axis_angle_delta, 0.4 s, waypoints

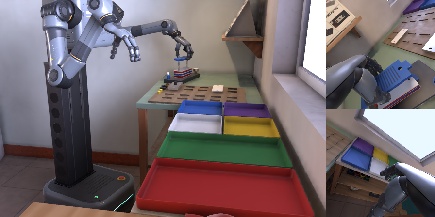R 453 -247 1042, 0 0 -100, 100 0 0, 96, tips 17 -13 122, 29 106 123, 6 107 125, -18 107 121. L 341 555 947, 1 0 -100, -100 1 -1, 50, tips 17 -13 123, 27 -80 125, 6 -80 125, -14 -43 56. Base. Camera 1195 -1297 1198, -46 85 -28, 88 48 0

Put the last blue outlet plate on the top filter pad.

right position: 0.0 -0.1 0.0
left position: 0.0 -0.1 -0.7; gripper: 3.6; thumb: 0.2 -2.2 -0.4; index: -0.1 1.1 -0.1; middle: 0.0 1.1 -0.2; ring: 0.0 0.0 0.0
base: 0.0 0.0 0.0
